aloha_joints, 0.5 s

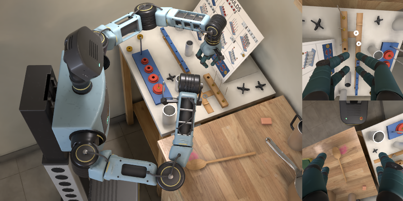R joints 85 17 -65 100 89 -114 -8, 411 -18 251, 0 0 -100, 0 100 0, 112, tips 19 -66 131, 19 66 131, -19 66 131, -19 -66 131. L joints 76 48 -62 83 -101 106 -126, 536 295 184, -2 -2 -100, -92 -39 2, 13, tips 18 14 131, 19 -14 131, -19 -14 131, -19 15 131. Torso joints 755. Base. Camera 271 -752 1550, 1 53 -85, 100 -1 0
[1.329, 0.837, -1.080, 1.440, -1.757, 1.858, -2.199, 0.11, 0.018, 0.014, 0.131, 0.019, -0.014, 0.131, -0.019, -0.014, 0.131, -0.019, 0.015, 0.131, 1.484, 0.292, -1.142, 1.743, 1.550, -1.984, -0.143, 1.00, 0.019, -0.066, 0.131, 0.019, 0.066, 0.131, -0.019, 0.066, 0.131, -0.019, -0.066, 0.131, 0.755, 0.000, 0.000, 0.000]

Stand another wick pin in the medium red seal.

[1.324, 0.739, -1.124, 1.249, -1.836, 1.767, -2.295, 0.11, 0.018, 0.015, 0.131, 0.019, -0.014, 0.131, -0.019, -0.014, 0.131, -0.019, 0.015, 0.131, 1.483, 0.292, -1.141, 1.744, 1.552, -1.984, -0.143, 1.00, 0.019, -0.066, 0.131, 0.019, 0.066, 0.131, -0.019, 0.066, 0.131, -0.019, -0.066, 0.131, 0.755, 0.000, 0.000, 0.000]
